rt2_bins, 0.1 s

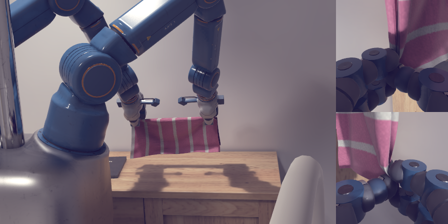R 532 -384 186, 74 2 -67, 67 2 74, 0, tips 0 -7 110, 17 7 113, -16 7 113. L 523 -146 184, 74 2 -67, -67 -2 -74, 0, tips 0 5 109, 17 -3 111, -19 -7 113. Camera -969 -538 496, 96 19 -19, 18 -98 -5

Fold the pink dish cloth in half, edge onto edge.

0 128 128 128 128 128 128 255 128 128 128 128 128 128 128 128 128 128 128 128 128 128 128 255 128 128 128 128 128 128 128 128 128
